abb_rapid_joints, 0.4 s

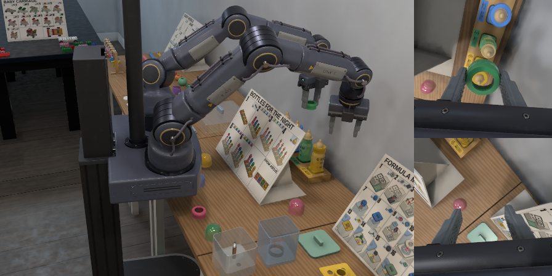R joints 7 38 8 71 -11 64 -61, 595 -222 325, 13 26 -96, 89 -45 0, 62. L joints -27 62 -32 51 9 75 117, 628 93 278, 0 0 -100, 94 34 0, 47. Torso joints 594. Base. Camera -95 -1354 954, 20 86 -47, 98 -21 3
T_ROB_R: MoveAbsJ [7.3,37.7,8.4,70.5,-10.8,64.4,-61.5], vmax, fine, tool0;
T_ROB_R: g_MoveTo 62.1;
T_ROB_L: MoveAbsJ [-27.0,61.6,-32.4,51.1,8.8,75.1,116.8], vmax, fine, tool0;
T_ROB_L: g_MoveTo 46.9;
Set_torso [594.5];
Set_base [0.0,0.0,0.0];

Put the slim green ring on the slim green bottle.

T_ROB_L: MoveAbsJ [-23.9,68.3,-32.6,52.4,11.5,66.7,123.2], vmax, fine, tool0;
T_ROB_L: g_MoveTo 41.0;
